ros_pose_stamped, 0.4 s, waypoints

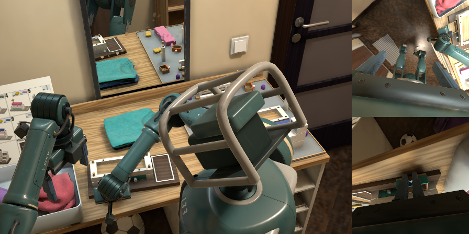R 489 -147 44, 32 -40 -86, 78 63 0, 10. L 406 95 435, 0 0 -100, 0 -100 0, 110. Base. Camera -135 588 1205, 35 -67 -65, -89 -45 -1
right_pose: {position: {x: 0.4888, y: -0.1471, z: 0.0438}, orientation: {x: 0.414, y: 0.870, z: -0.114, w: 0.240}}
right_gripper: {position: 0.0104}
left_pose: {position: {x: 0.4059, y: 0.0953, z: 0.4348}, orientation: {x: 1.000, y: 0.001, z: 0.000, w: 0.000}}
left_gripper: {position: 0.1100}
base: {forward: 0.0000, left: 0.0000, turn_left: 0.000}

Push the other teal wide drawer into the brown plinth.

right_pose: {position: {x: 0.4920, y: -0.1537, z: 0.0390}, orientation: {x: 0.404, y: 0.875, z: -0.111, w: 0.242}}
right_gripper: {position: 0.0003}
left_pose: {position: {x: 0.4058, y: 0.0953, z: 0.4346}, orientation: {x: 1.000, y: 0.000, z: 0.000, w: 0.000}}
base: {forward: 0.0000, left: -0.0002, turn_left: 0.000}
